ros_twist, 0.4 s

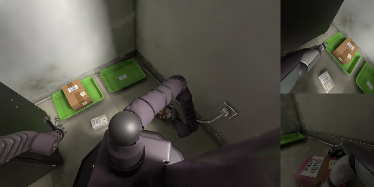R -120 -530 36, 63 -31 -72, -29 -95 15, 86, tips 16 -10 142, 21 91 141, 4 91 141, -13 90 136, -28 106 121. L 410 -271 292, -27 -79 -55, -81 -12 58, 32, tips 61 -118 83, 27 -159 110, 4 -171 116, -18 -161 111, -41 -134 99. Camera -17 -69 1032, 10 -51 -85, -98 -19 0

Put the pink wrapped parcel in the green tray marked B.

right_twist: {linear: {x: 0.003, y: -0.001, z: 0.100}, angular: {x: 0.00, y: 0.00, z: 0.00}}
right_gripper: {position: 0.071}
right_thumb: {thumb_x: -0.003, thumb_y: -0.001, thumb_z: -0.002}
right_index: {index_x: 0.000, index_y: 0.000, index_z: 0.000}
right_middle: {middle_x: 0.000, middle_y: 0.000, middle_z: 0.000}
right_ring: {ring_x: 0.000, ring_y: 0.000, ring_z: 0.000}
right_little: {little_x: 0.000, little_y: 0.000, little_z: 0.000}
left_twist: {linear: {x: 0.000, y: 0.000, z: 0.000}, angular: {x: 0.00, y: 0.00, z: 0.00}}
left_gripper: {position: 0.031}
left_thumb: {thumb_x: 0.000, thumb_y: 0.000, thumb_z: 0.000}
left_index: {index_x: 0.000, index_y: 0.000, index_z: 0.000}
left_middle: {middle_x: 0.000, middle_y: 0.000, middle_z: 0.000}
left_ring: {ring_x: 0.000, ring_y: 0.000, ring_z: 0.000}
left_little: {little_x: 0.000, little_y: 0.000, little_z: 0.000}
